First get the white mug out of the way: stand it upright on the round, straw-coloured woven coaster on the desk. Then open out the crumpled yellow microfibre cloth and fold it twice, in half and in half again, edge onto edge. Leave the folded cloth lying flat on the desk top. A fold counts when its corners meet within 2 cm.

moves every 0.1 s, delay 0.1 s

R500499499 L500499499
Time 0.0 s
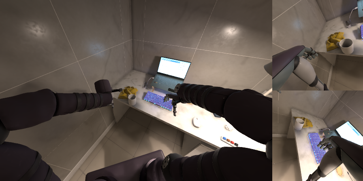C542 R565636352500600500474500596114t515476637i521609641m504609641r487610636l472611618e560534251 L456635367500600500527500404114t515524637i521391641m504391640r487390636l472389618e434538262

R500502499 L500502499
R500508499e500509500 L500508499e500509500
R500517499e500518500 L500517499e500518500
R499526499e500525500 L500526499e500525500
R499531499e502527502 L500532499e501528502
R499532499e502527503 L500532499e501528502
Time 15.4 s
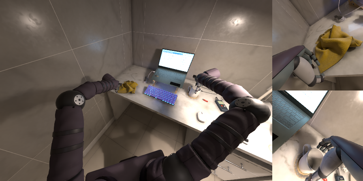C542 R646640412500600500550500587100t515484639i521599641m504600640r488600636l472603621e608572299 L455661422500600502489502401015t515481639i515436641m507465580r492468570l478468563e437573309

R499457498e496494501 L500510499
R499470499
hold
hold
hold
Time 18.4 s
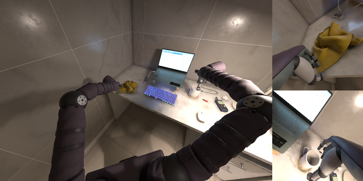C542 R636628405500600501546499589050t515498640i515590641m507535580r491532570l478531563e601559290 L455664423500600503489503401006t515475639i515442640m507465579r492468570l478468563e438575310

R433500496500492500500t500510500i500488500e481480492 L500502503t500496500i500504500
R431501503500492500500t500508500i500488500 L500502503t500496500i500504500
R431501505500492500500i500488500 L500502503t500496500i500504500
R431501507500492500500t500503500i500489500 L500502503t500496500i500503500
R431501507500493501500t500503500i500494500 Lt500496500i500503501
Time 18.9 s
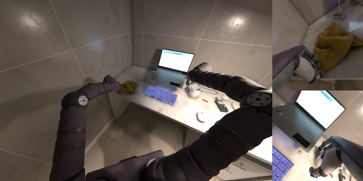C542 R609629404501600501535499594027t515511640i515571641m507535580r491532570l478531563e593552288 L456665425500600503489503401000t515470639i515449640m507465579r492468570l478468563e438577311

R431500507500493500500t500505500i500497500e492498508 L500502501t500496500i500503501
R431501507500492500500t500497499i500497499m500500499e495501510 Lt500495500i500503501
R431502507500492500500t501502499i501493498m500500497r500501498l500501498e497503512 Lt500494499i500504500
R430503506501492500500t500501500i500499500m499500500r500501500l500501500e497504515 L495495499499503500500t500498499i500505500
R431503505501493500500t500507499i500497499m500500499r500500499l500500499e497506516 L488484499498508500500t500493498i500504498l500500499
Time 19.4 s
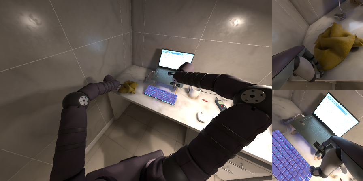C542 R581630408501600501525499597019t515514639i516562639m507535579r491532569l478532562e590551292 L456664426500600503489503401000t515470641i515453641m507465580r492468570l478468563e438578312

R430504504501493501500t500510499i500494498m500500496r500500496l500500497 L478474501498509500500t501487497i502508496m500500497r500500497l500500497
R430505503500492501500t500502500i500503501m500500501r500500501l500500501 L472467505t501482495i502512494m500500496r500500496
R431505502500492500500t500498501 L468468509499498500500m500500496l500500497
R431507501500492500500m500500503 L465474513499489500500m500500496r500500496l500499497
R431507501501493500500e495514529 L465479516499483500500m500500496l500499497
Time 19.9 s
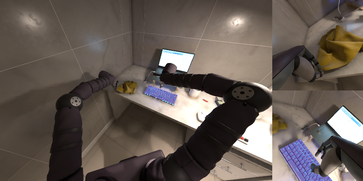C542 R553632409500600501515499599016t515519640i515565641m507535580r491533570l478532563e588554300 L447654428500600501483500401000t515468640i515453641m507464576r492468566l478468559e431581312

R431508501501493500500e494517532 L466483517500480500500m500500496r500499496l500499497
R431508502501493500500e491519535 L474486513500484500500m500500496r500499497l500499497
R432510503501492500500e487520537 L485492507m500500496r500499497l500499497
R432513503500492500500e483522539 Lm500500496r500499497l500499497
R433516504500492501500e480525540 Lm500499496
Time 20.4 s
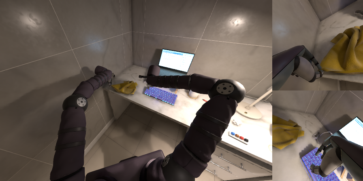C542 R526636411501600502504498600017t515518640i515565641m507535580r491533570l478532563e584562314 L436649433500600500504500400000t515468640i515453641m507464569r492466561l478466554e434585314

R434519505501493501500e476527540 Lr499499498l499499498
R436521507501493500500e473528540 Lm500499498r499498499l499499499
R441521507501493500500e472527536
R449519506501494500500e473524531 Lr500499499
R463514504
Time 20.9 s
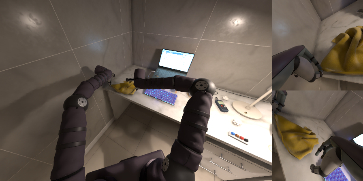C542 R500644413500600502494498600017t515518640i515565641m507535580r491533570l478532563e574572329 L436649433500600500504500400000t515468640i515453641m507462566r491464558l477465552e434585314

R478508502501497500500
hold
R497500499
hold
hold
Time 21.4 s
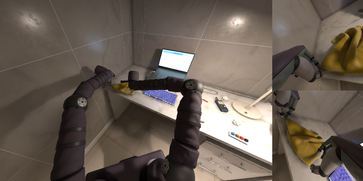C542 R492647414500600503491497600017t515518640i515565641m507535580r491533570l478532563e571574331 L436649433500600500504500400000t515468640i515453641m507462566r491464557l477465552e434585314

hold
hold
hold
R500500499
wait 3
R500501499
R499511499
R499523498500499500500
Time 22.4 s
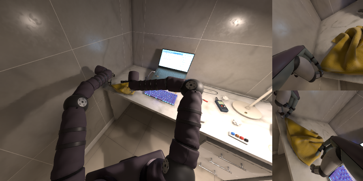C542 R492648414500600503491497600017t515518640i515565641m507535580r491533570l478532563e571575332 L436649433500600500504500400000t515468640i515453641m507462566r491464557l477465552e434585314

R498534498
R498539497
R499536497500499500500e502521511
R499529498
R500518499
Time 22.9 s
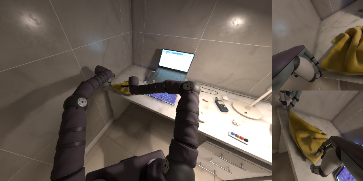C542 R492661414500600503489498599017t515518640i515565641m507535580r491533570l478532563e571581335 L436649433500600500504500400000t515468640i515453641m507462566r491464557l477465552e434585314

R499509499
Ri500501500
hold
R500503498i500502501
hold
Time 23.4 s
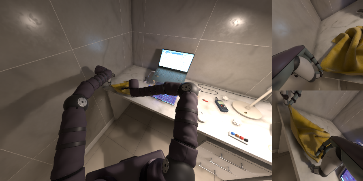C542 R492664414500600504489496599017t515518640i515565640m507535580r491533570l478532563e571582336 L436649434500600500504500400000t515468640i515453641m507462566r491464557l477465552e434585314

R500502499t500506500i500497501
R500502500
R500502501t500505500i500496501
R500502502t500505500i500496500
R500502502i500495500
R499502502t500504500i500495500
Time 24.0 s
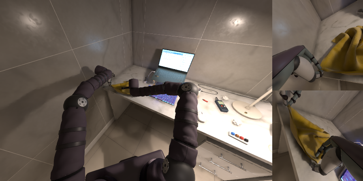C542 R492664415500600503489497599007t515526640i515560640m507535580r491533570l478532563e571583336 L436649434500600500504500400000t515468640i515453641m507462566r491464557l477465552e434585314

R499502502t500505500
R499502502t500505500i500496501
R500502503t500505500i500496501
R499502503t500505500i500496501
R499503503t500505500i500495500
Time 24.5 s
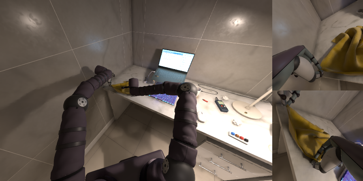C542 R492664417500600503489497599000t515533640i515553641m507535580r491533570l478532563e570583337 L436649434500600500504500400000t515468640i515453641m507462566r491464557l477465552e434585314

R499503502t500505500i500495500
R500503501t500506499i500495500
Rt500502499i501495500
R500497500t500507498i501496498l500500499
R500487499t500513496i501492496m500500497r500500497l500500497
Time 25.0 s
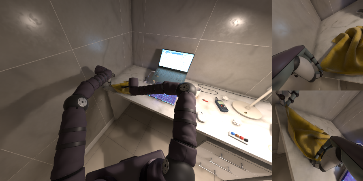C542 R491663418500600503489497599000t515532641i515548641m507535580r491533570l478532563e570583337 L436649434500600500504500400000t515468640i515453641m507462566r491464557l477465552e434585314

R500474499t501517495i502488494m500500496r500500496
R500461499m500500496l500500497
R500462499t501516495m500500496r500501496l500500497
R500475499m500500496l500501497
Rm500500496r500501497l500501497
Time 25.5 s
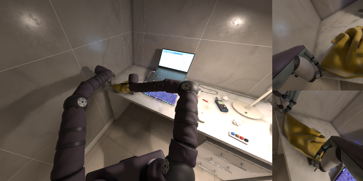C542 R492653418500600503489497599000t515534641i515549641m507535574r491533565l478532558e569577334 L436649433500600500504500400000t515468640i515453641m507462566r491464557l477465552e434585314

Rm500500496r500501497l500501497
Rm500500496r500501497l499501497
Rm500500496r500501497l499501497
Rm500501497r500501497
Rl500501499
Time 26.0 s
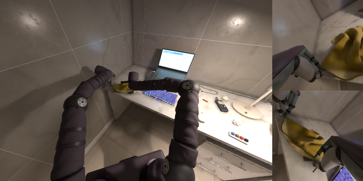C542 R491651418500600503489497599000t516534640i515549641m507535568r491535560l477534553e569577334 L436649433500600500504500400000t515468640i515453641m507462566r491464557l477465552e434585314

Rm500502498r500501498l500502499
R501497500500499500500e503505502 L501497498500499500500
R508488505499494500500 L507488493500498500500
R518477512498488500500 L516477487500496500500
R527467519498483500500 L524467481500495500500e506468484
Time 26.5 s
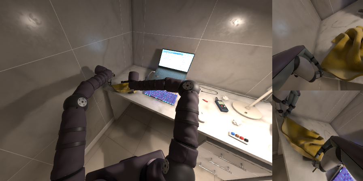C542 R493650419500600502486498599000t516534640i515549641m507538565r491536557l477536552e571577333 L437647432500600500506500400000t515468640i515453641m507462566r491464557l477465552e435581313

R531461523498480499500 L528461478500494500500e508466481
R533459525498478499500 L529460476500493500500
R533458525497477499500 L530459476500493500500
R534457524497477499500 L531459475500493500500
R533456523497477499500e494518512 L531459475500493500500
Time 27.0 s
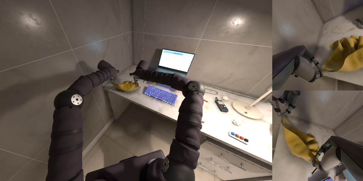C542 R505634429501600498458502591000t516534641i515549641m507538565r491536557l477536552e575579333 L448632424500600500514500401000t514468640i515453641m507462566r491464557l477465552e439567304

R531457519499480499500e492516512 L533459474500493500500
R528458515501483500500 L535459474500493500500
R526459511504487501500 L539459472499494500500
R523459508507491501500 L542459470499494500500
R522459506508493502500 L544460469499494500500
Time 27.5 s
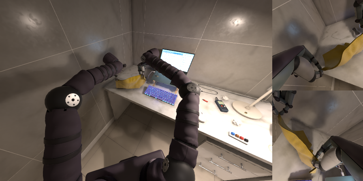C542 R517617436502600499437502578000t517534641i515549641m507538565r491536557l477536552e573582335 L463616414500600500524500403000t514468640i515453641m507462566r491464557l477465552e446556295

R521458504509495502500 L545460469500493500500
R520458503509495502500 L545460469500493500500
R520458503509495502500 L545460469500493500500
R520458503508495502500e499497497 L545460469500493500500
R520458503508495503500 L545460469500493500500
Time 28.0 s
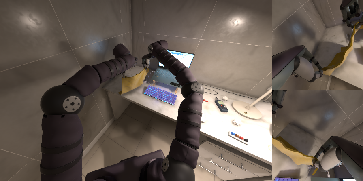C542 R526601439498599512431490572000t517534640i515549641m507538565r491536557l477536552e574578332 L481600402500600500533500406000t514468640i515453641m507462566r491464557l477465552e455550288

R520458502508495503500 L545460469499493500500
R519459502508495502500 L545461469499494500500
R518461502508496502500 L541464471499494500500
R515466502507496502500 L536468475500495500500
R510477501 L523478482
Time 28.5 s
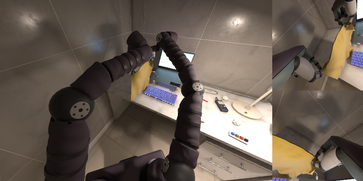C542 R534584442493597522427480566000t517534640i515549641m507538565r491536557l477536552e571575332 L500584391501600500542500409000t514468640i515453641m507462566r491464557l477465552e465549285

R505488500 L512489490
hold
R500498499501500500500 L500498498
hold
R500498498
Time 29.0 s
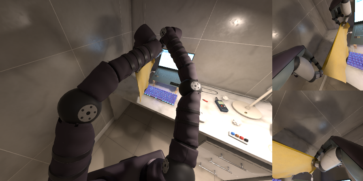C542 R536580442492596525426477564000t517534640i515550641m507538565r491536557l477536552e570575332 L504580388500600500544500410000t514468640i515453641m507462566r491464557l477465552e468549285

hold
hold
hold
hold
hold
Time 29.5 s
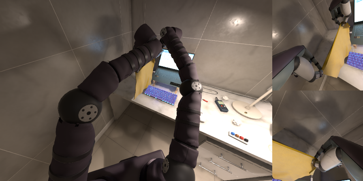C542 R536580442492596525426477563000t517534640i515550641m507538565r491536557l477536552e570575332 L504580388500600500544500410000t514468640i515453641m507462566r491464557l477465552e468549285

hold
hold
hold
hold
hold
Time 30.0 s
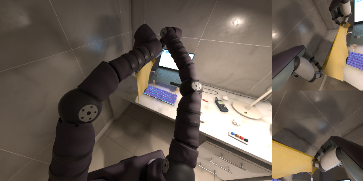C542 R536580442492596525426477563000t517534640i515550641m507538565r491536557l477536552e570575332 L504580388500600500544500410000t514468640i515453641m507462566r491464557l477465552e468549285

hold
hold
hold
hold
hold
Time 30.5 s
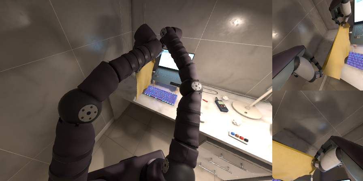C542 R536580442492596525426477563000t517534640i515550641m507538565r491536557l477536552e570575332 L504580388500600500544500410000t514468640i515453641m507462566r491464557l477465552e468549285

hold
hold
hold
hold
hold
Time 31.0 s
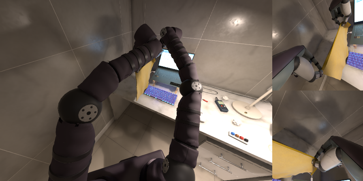C542 R536580442492596525426477563000t517534640i515550641m507538565r491536557l477536552e570575332 L504580388500600500544500410000t514468640i515453641m507462566r491464557l477465552e468549285

hold
hold
hold
hold
hold
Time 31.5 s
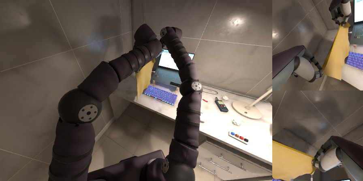C542 R536580442492596525426477563000t517534640i515550641m507538565r491536557l477536552e570575332 L504580388500600500544500410000t514468640i515453641m507462566r491464557l477465552e468549285

hold
hold
hold
hold
hold
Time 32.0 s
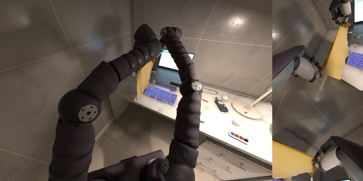C542 R536580442492596525426477563000t517534640i515550641m507538565r491536557l477536552e570575332 L504580388500600500544500410000t514468640i515453641m507462566r491464557l477465552e468549285

hold
hold
hold
hold
hold
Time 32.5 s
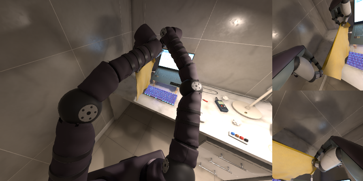C542 R536580442492596525426477563000t517534640i515550641m507538565r491536557l477536552e570575332 L504580388500600500544500410000t514468640i515453641m507462566r491464557l477465552e468549285

hold
hold
hold
hold
hold
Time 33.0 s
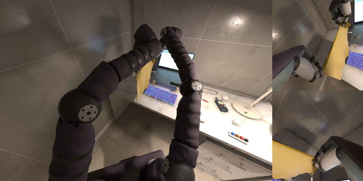C542 R536580442492596525426477563000t517534640i515550641m507538565r491536557l477536552e570575332 L504580388500600500544500410000t514468640i515453641m507462566r491464557l477465552e468549285

hold
R498510500501501500500 L501513498500499500500
R495522502503501501500 L500527500500498500500
R485534508505502502500e530515496 L491538505500497500500
R474539513506502503500e523518501 L478541513500497500500
R462539519507502503500 L464538520500497500500
R456535522508502503500 L455534524500496500500
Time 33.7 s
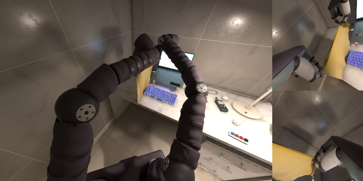C542 R530591446491595530428473564000t517535640i515550641m507538565r491536557l477536552e579580331 L501592390500600500546500411000t514468640i515453641m507462566r491464557l477465552e464549285

R454534523508503503500 L452532526
R454535523508503503500 L451533526500497500500
R456538522508503504500 L452535525500497500500e481511516
R457540520509503504500 L454538524500496500500
R460542519509503503500e489520513 L456542523501496500500
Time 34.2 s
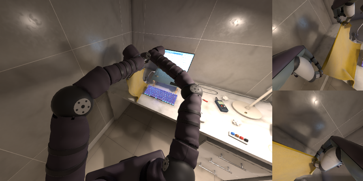C542 R512606456488591540432463564000t517535640i515550641m507538565r491536557l477536552e575585336 L482606401500600499550499414000t514468640i515453641m507462566r491464557l477465552e458552291

R461544518508503503500 L458544521501497500500
R462545518508503503500 L459546521501497500500
R462545518508503503500 L459546521500497500500
R461545518508503503500e479533516 L458545521500497500500
R460545518508502503500e476547520 L457545521500497500500
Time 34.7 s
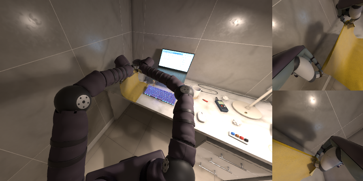C542 R497624465487585550437454562000t517535640i515550641m507538565r491536557l477536552e568594342 L466624410500600499554499416000t514468640i515453641m507462566r491464557l477465552e453558298

R459545519508503503500e471558521 L457543522501496500500
R458543521508503503500 L457543522501496500500
R458543521509504504500 L456543523501496500500
R459543521509504504500 L457543522501497500500
R463546519509504503500 L460545521501497500500
